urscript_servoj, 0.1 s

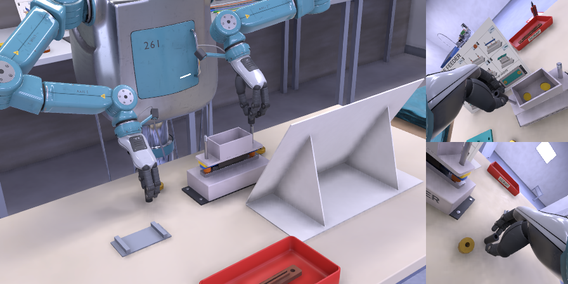R joints 64 54 -105 130 12 -79 102, 369 -210 34, 0 0 -100, 99 -14 0, 32, tips 15 22 124, 24 70 125, 7 70 125. L joints 94 25 -102 124 48 -93 110, 419 68 179, 0 0 -100, -99 -14 0, 9, tips 15 -33 124, 24 -56 125, 6 -58 125. Torso joints 380. Base. Camera 1405 -694 713, -75 49 -44, 56 83 -3
servoj([1.1219, 0.9458, -1.8245, 2.2741, 0.2120, -1.3738, 1.7762]) # right
rq_move(169) # right
set_thumb([0.015, 0.022, 0.124]) # right
set_index([0.024, 0.070, 0.125]) # right
set_middle([0.007, 0.070, 0.125]) # right
servoj([1.6437, 0.4403, -1.7735, 2.1715, 0.8427, -1.6192, 1.9171]) # left
rq_move(231) # left
set_thumb([0.015, -0.033, 0.124]) # left
set_index([0.024, -0.056, 0.125]) # left
set_middle([0.006, -0.058, 0.125]) # left
set_torso([0.380])
set_base([0.000, 0.000, 0.0000])

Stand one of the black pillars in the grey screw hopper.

servoj([1.1126, 0.9423, -1.8268, 2.2636, 0.2005, -1.3671, 1.7805]) # right
rq_move(170) # right
set_thumb([0.015, 0.023, 0.124]) # right
set_index([0.024, 0.070, 0.126]) # right
rq_move(255) # left
set_thumb([0.016, -0.047, 0.119]) # left
set_index([0.023, -0.049, 0.122]) # left
set_middle([0.006, -0.052, 0.122]) # left
